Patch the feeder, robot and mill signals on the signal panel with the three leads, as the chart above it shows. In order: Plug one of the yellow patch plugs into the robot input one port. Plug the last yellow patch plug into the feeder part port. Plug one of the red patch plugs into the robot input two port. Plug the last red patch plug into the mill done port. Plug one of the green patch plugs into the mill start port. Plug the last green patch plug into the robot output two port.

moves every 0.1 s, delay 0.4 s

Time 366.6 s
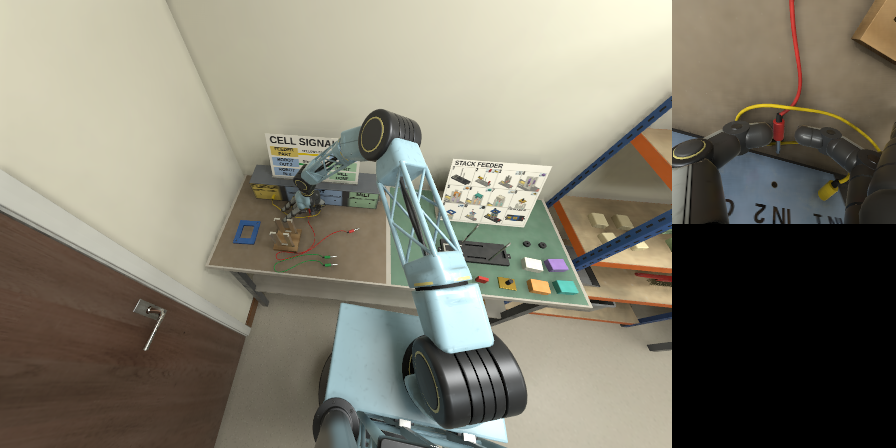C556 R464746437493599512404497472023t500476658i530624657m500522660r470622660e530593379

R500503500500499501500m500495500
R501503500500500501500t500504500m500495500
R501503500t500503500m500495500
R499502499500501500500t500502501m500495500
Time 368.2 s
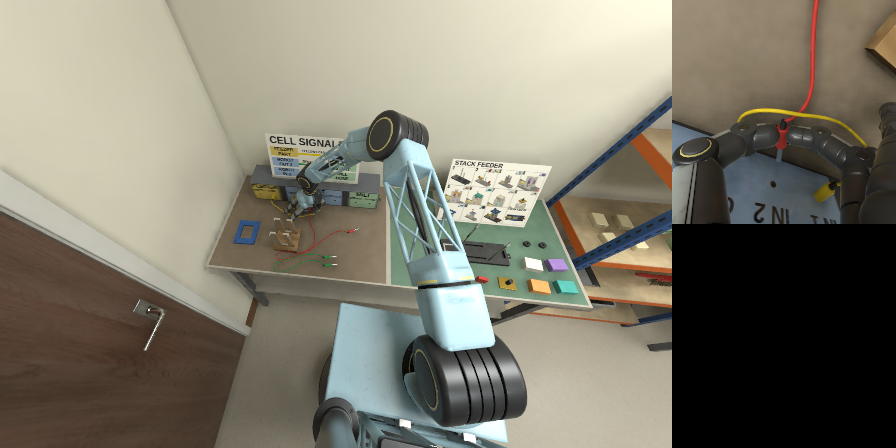C556 R465745437491599510407495463005t500483657i530610668m500512659r470610669e535595380

hold
hold
Ri500498500r500499501
hold
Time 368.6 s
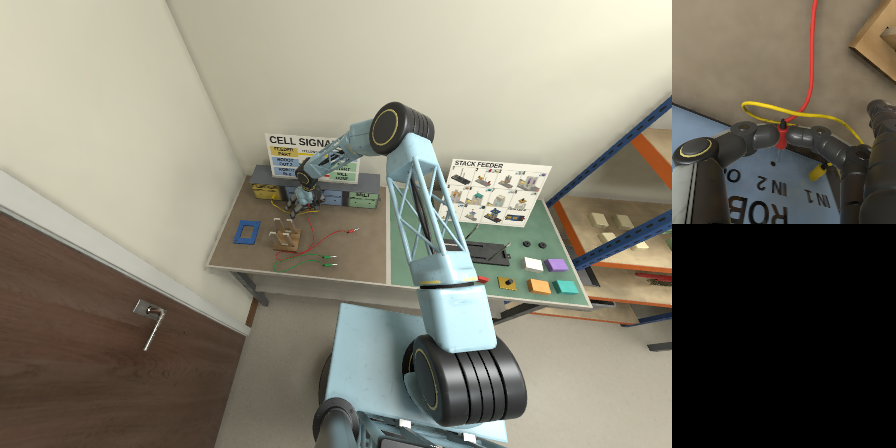C556 R465738437491599510407495463005t500483657i530601674m500511659r470604673e537589379

R499500500500503501500i500498501r500499500
R497502499499506503500r500503498
R496503499499510505500r500503498
R496503500499513505500r500499500
R495503500499514506500i500499500r500498501
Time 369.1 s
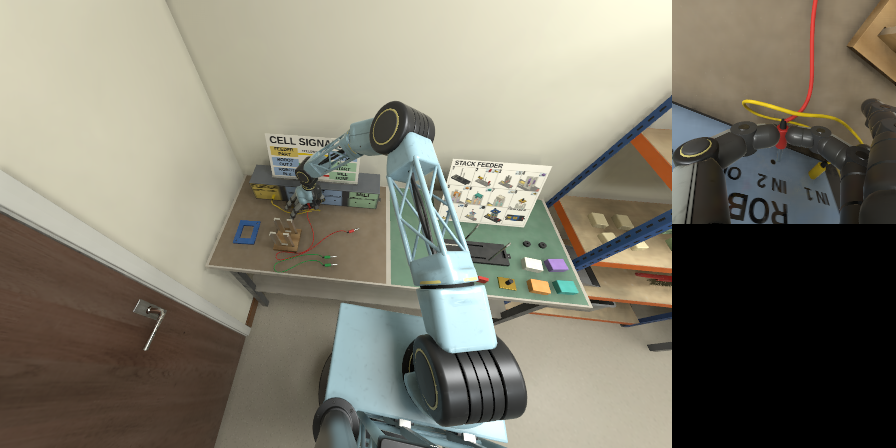C556 R465738437491599510407495463005t500483657i530596676m500511659r470604673e537589379

R494503500499514506500r500498501e502501500
R495503500500513506500r500497501e501500500
R496502501500511505500
R497502501500508504500r500497501
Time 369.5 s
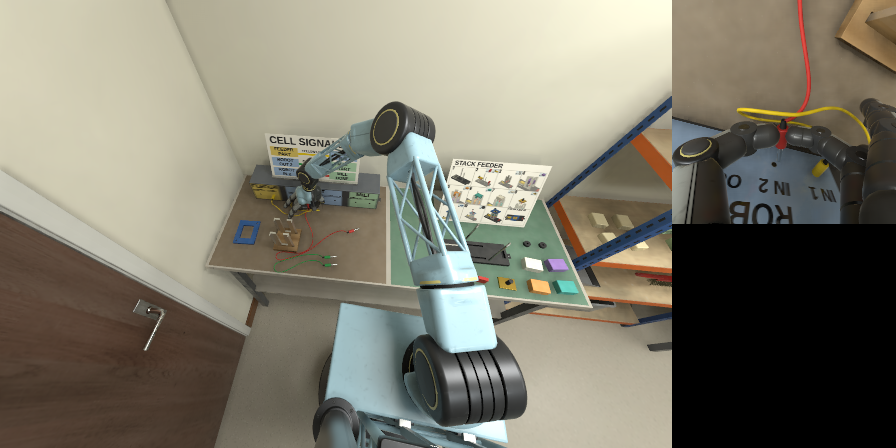C556 R463739437487599510403490476005t500483657i530595677m500511659r470604672e537589379

R499502501500506503500t500518489r500496502
Rr500495502
R500499500
hold
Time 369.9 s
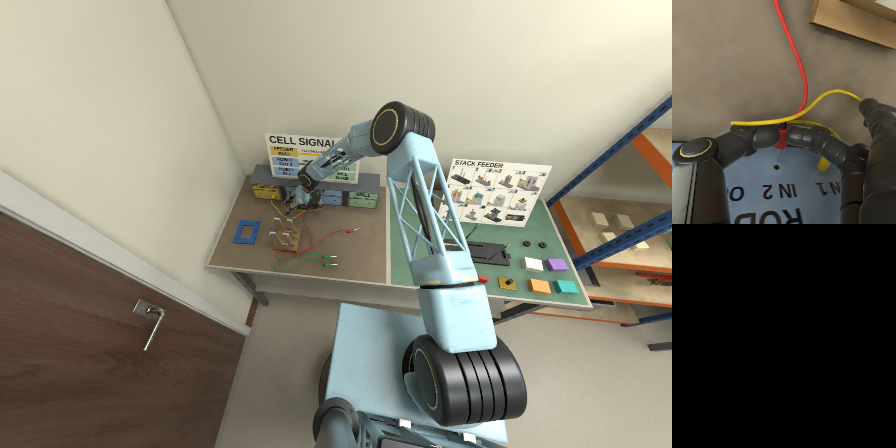C556 R461740437481597512402482494005t500483657i530594676m500511659r470600674e537589379

hold
R500500503501500500500
R500499507
R500499507
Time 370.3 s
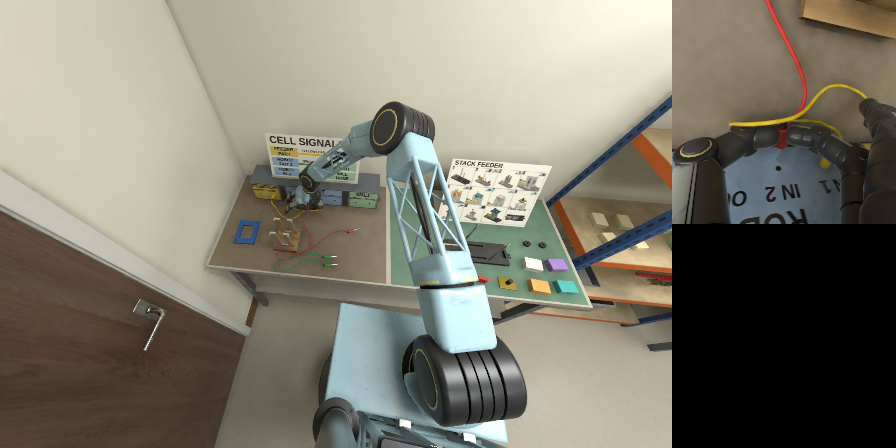C556 R460740437479597513402479500005t500483657i530594676m500512659r470595676e537589379

R501499506
R501500506
R501500507
R501500508500499500500
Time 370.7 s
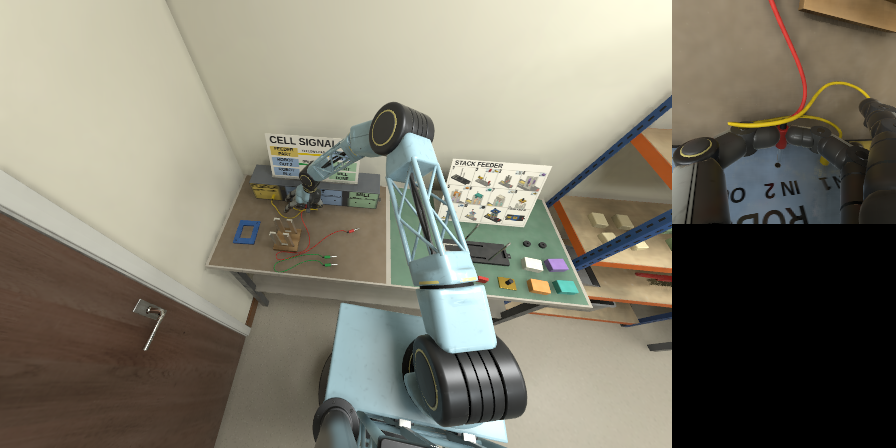C556 R460740439479597514402479499005t500483657i530594676m500512659r470594676e536589379

R501500509500498500500
R501500510500498500500
R501499511
R501499509500499500500
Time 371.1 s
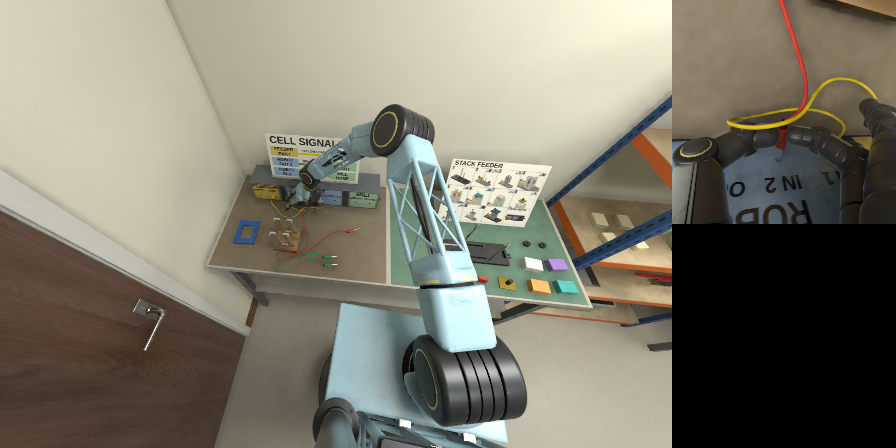C556 R460740442479597514402479499005t500483657i530594676m500512659r470594676e537591380

R500500505
hold
hold
Rt500516490i500503498m500474483r500503499
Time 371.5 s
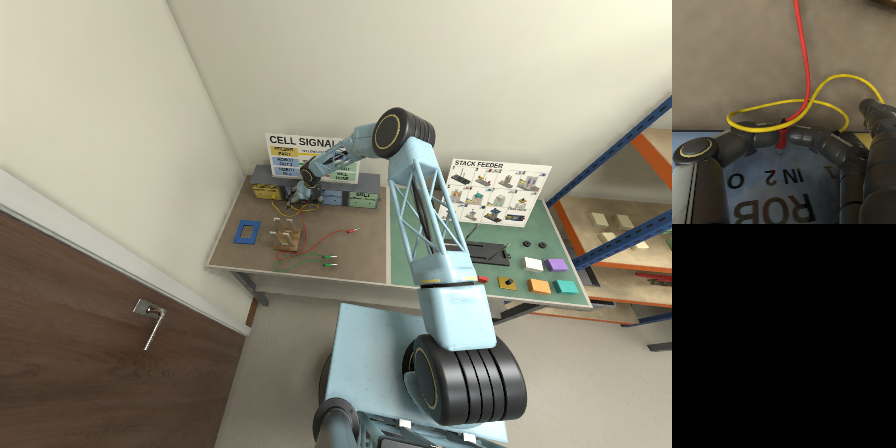C556 R461740445479597513402479497005t500484657i530594676m500512659r470594676e539594381

Rt500508495i500515492m500487492r500514493
Rt500498500i500521488m500502499r500521487
Rt500494501i500522486m500508501r500523485
Rt500494501i500517487m500508501r500518487
Rt500495501m500508501
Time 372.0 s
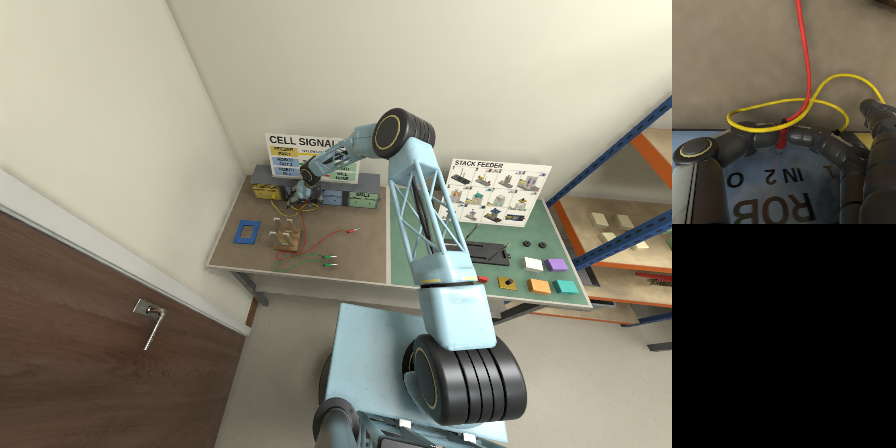C556 R461740445479597513402479497005t500483657i530596675m500512659r470596676e539594381

Rt500498500m500503500
Rm500500499
R500500498m500498500
R500500495499499500500
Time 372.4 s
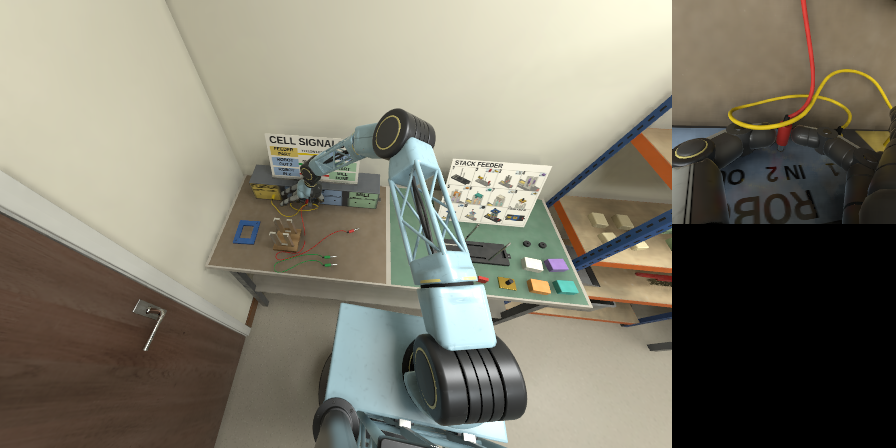C556 R461740446479597513402479497017t500479658i530621660m500519660r470623659e539594381

R499500491498499500500t500503500m500497500
R498501488497498500500t500502500i500500501m500498499
R498501489497498500500t500507497i500498503m500491495r500497502
R499501492t500502500i500500501m500497500r500500499
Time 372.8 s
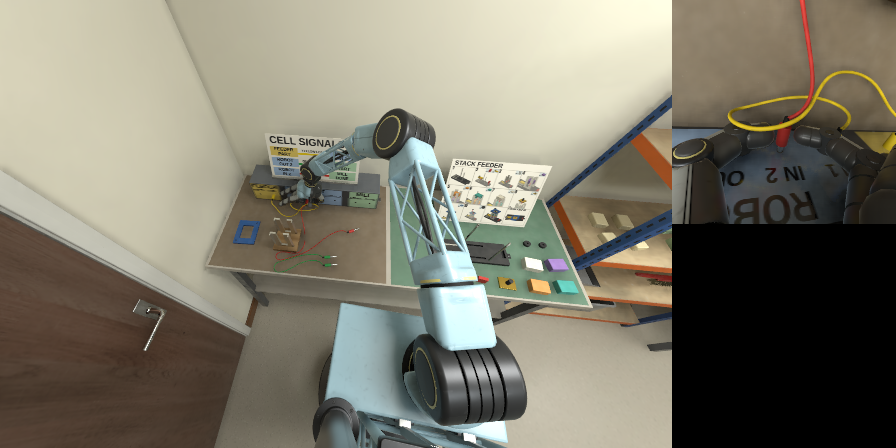C556 R461740445479597513402479497020t500477658i530624657m500520660r470624657e539594381

R500501496499500500500t500503501m500497502
R500501498499500500500t500504498i500499501m500493497r500500501
Rt500512494i500495504m500481489r500497503
Rt500515491i500493506m500477485r500492506
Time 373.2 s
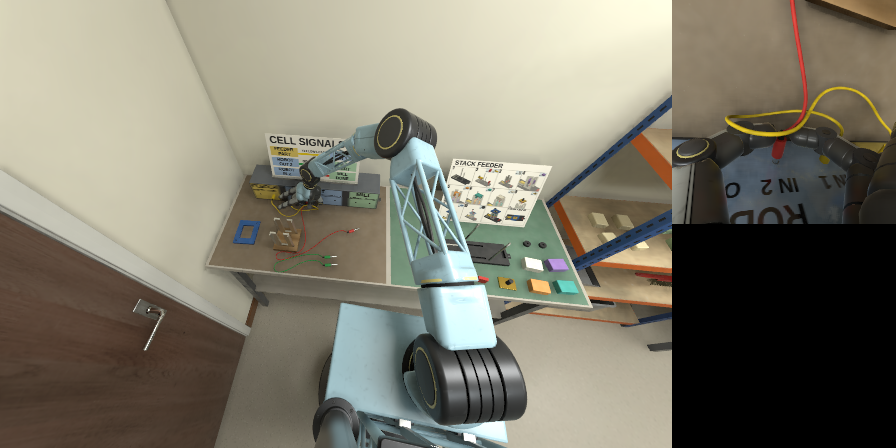C556 R460740441479597509402479495011t500481657i530624657m500515658r470622659e540595381

Rt500515492i500492506m500478486r500492506
Rt500515492i500492506m500478486r500492506
R500499502t500516491i500492506m500477485r500492505
R500499504t500516491i500492505m500476484r500492505
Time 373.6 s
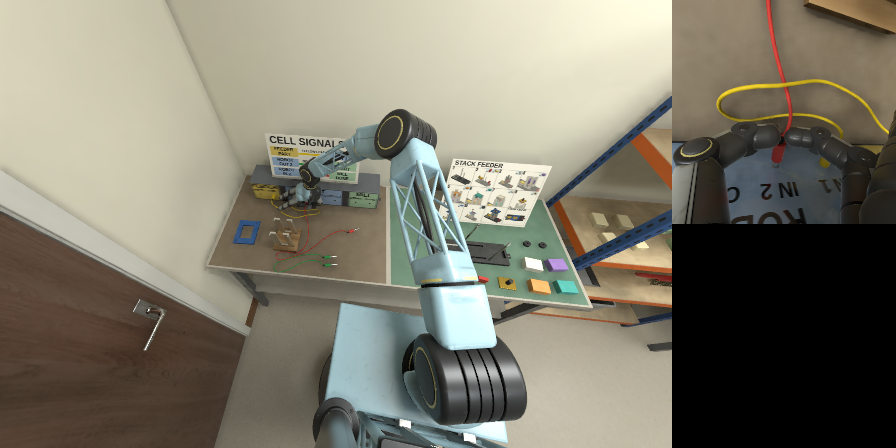C556 R460741440479597508402479495001t500485656i530621660m500509657r470621660e540595381

R500499507t500517490i500492505r500492505
R501499510i500492505m500475483r500493504
R502498512i500492505r500493504
R502498514i500494503r500493504
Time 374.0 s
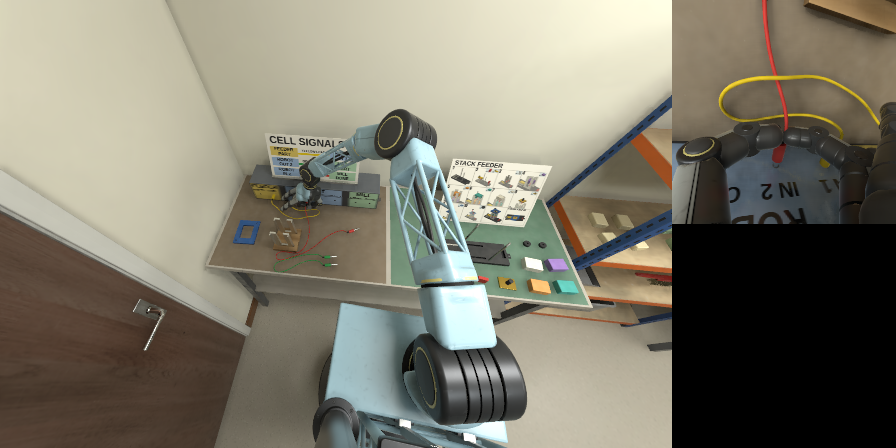C556 R460741441479597508402479495000t500487656i530611668m500509657r470611667e540595381

R501498514i500497501m500474483r500494503
R502498513i500498501r500494503
R502498512i500497501
hold
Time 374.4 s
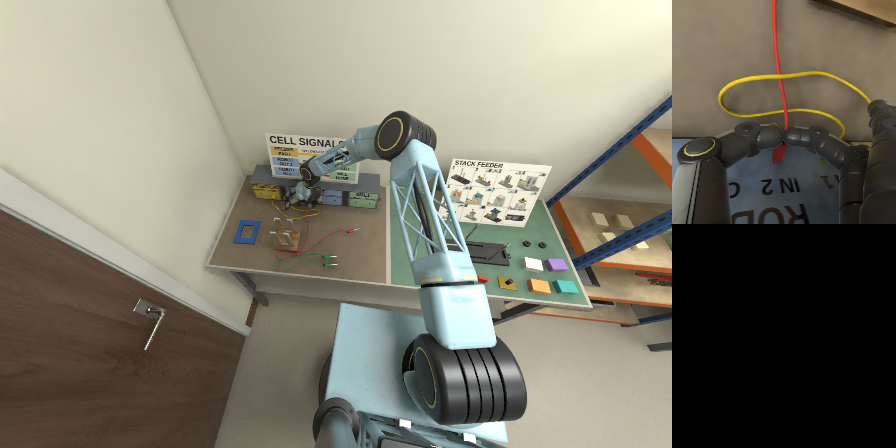C556 R460741443479597508402479495000t500488656i530601674m500509658r470602672e541597382

hold
R501498508i500499500
R500498505t500510493i500506497m500482488r500507497
R500498505t500498499i500519489m500499497r500516491
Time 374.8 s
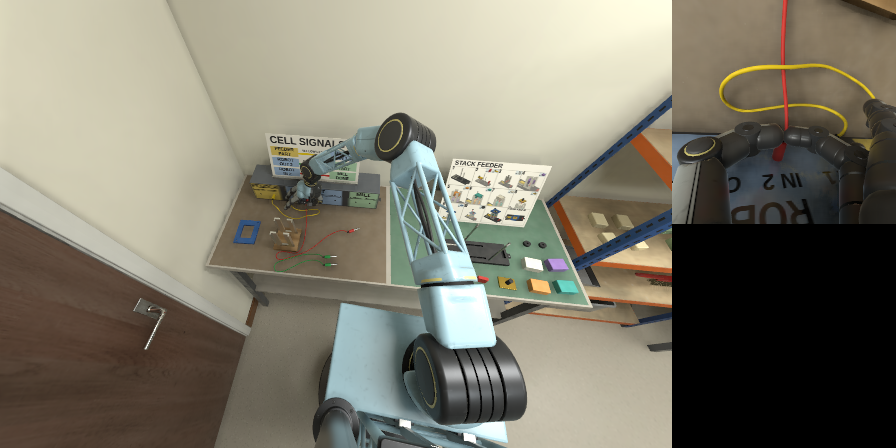C556 R460741445479597508402479495000t500488656i530597675m500509658r470596675e541598383

R501498504t500490501i500522487m500511501r500524485
R501499503t500489502i500516489m500513502r500517489
R501497501t500489503i500513490m500511502r500512491
R499490494t500494501m500505501r500507494
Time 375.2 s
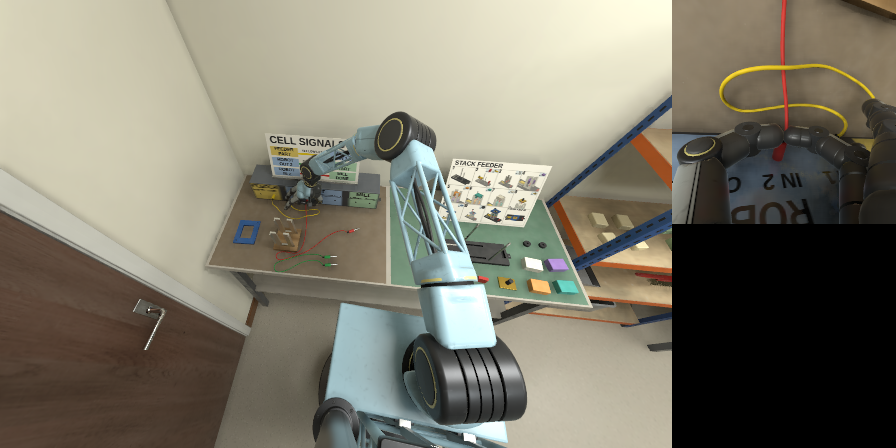C556 R460740444479597508402479495000t500487656i530599674m500509658r470599674e541597382

R498479488t500499500i500505496m500499500
R496472484501500500500t500498500m500501500
R496469481502501499500t500495500m500505500
R494463478503502498500t500492500m500509500e491455484
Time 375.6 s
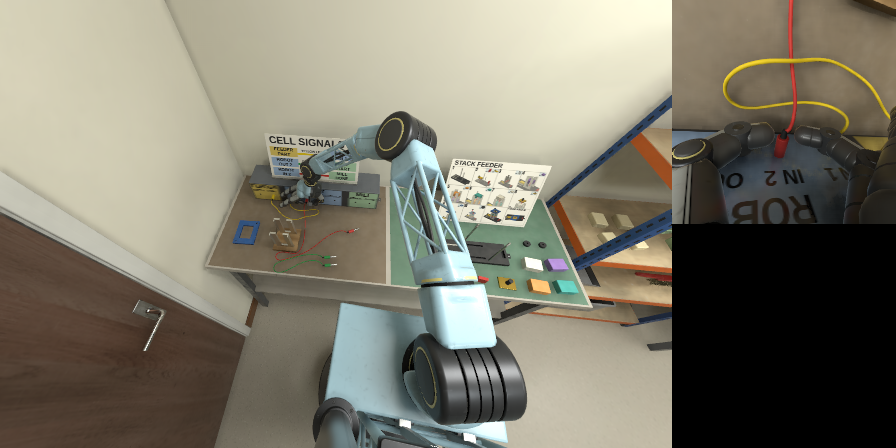C556 R460740444479597508402479495023t500476658i530622659m500522660r470621660e541597381

R493457475504503498500t500489501m500511500
R491455471505503498500t500489505m500511505
R489457467506503498500t500488510m500511510
R487463461507503497500t500489513m500510513e466446461
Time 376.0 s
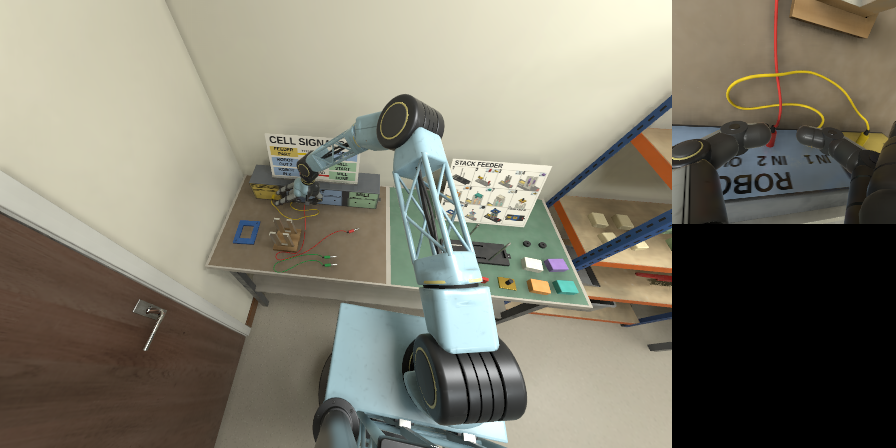C556 R459728437479597511402480496029t500473658i530625657m500525660r470624657e540585378

R487470457508504496500t500490513m500511512e465454461
R487482456508504496500t500490509m500510508e464465464
R486491459507504496500t500490504m500510504e464475468
R487496460507504496500t500490501m500510501e466483472
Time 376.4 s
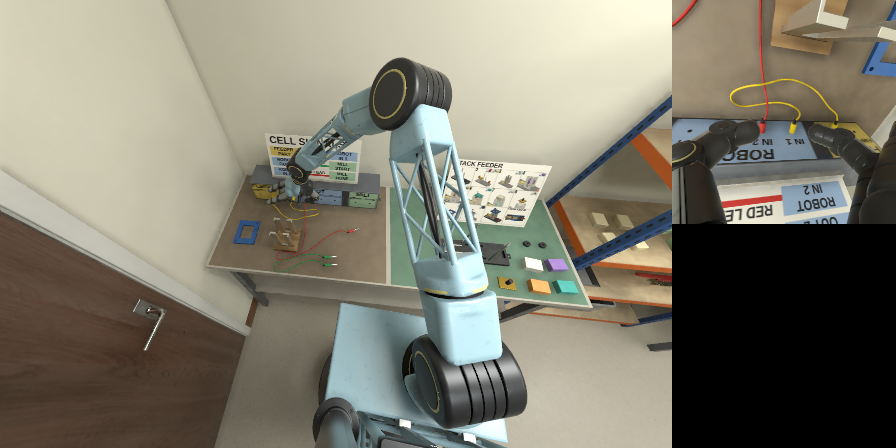C556 R455710425482596520402482499057t500459665i530625657m500540668r470624657e532562367

R487497460507504496500t500489499m500511500e470487475
R487498459508503496500t500488500m500511500e467489473
R485501456508503496500t500488500m500511500e461493471
R481505454509504496500t500488500m500511500e458498471
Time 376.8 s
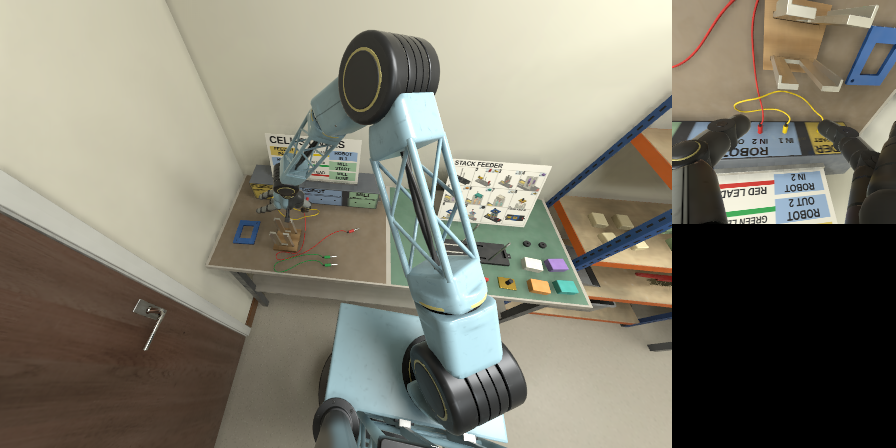C556 R450703408488594531401487503084t500446676i530625657m500553678r470624657e518546352

R482514454509504495500t500486500m500511500e456509478
R486525458509504495500m500509500
R491537470507503496500
R495546484505502497500
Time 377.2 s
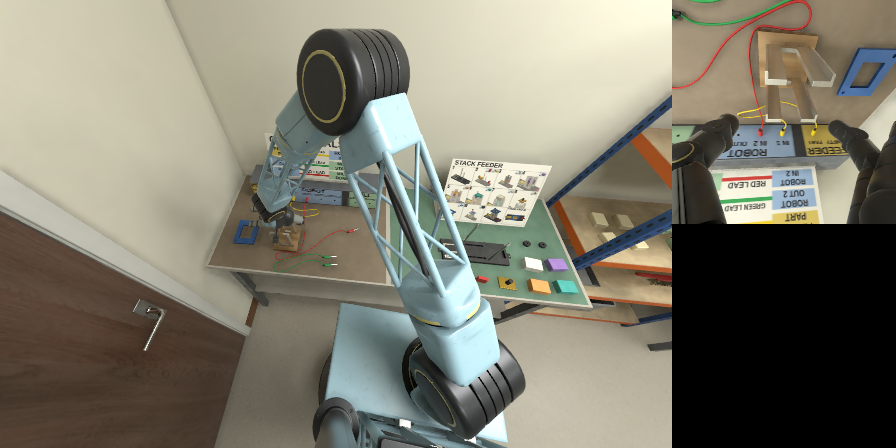C556 R444703391494590542401491506112t500432676i530625657m500567678r470624657e504541340

R498549494
R499547498
R500538499501500500500
R501526500
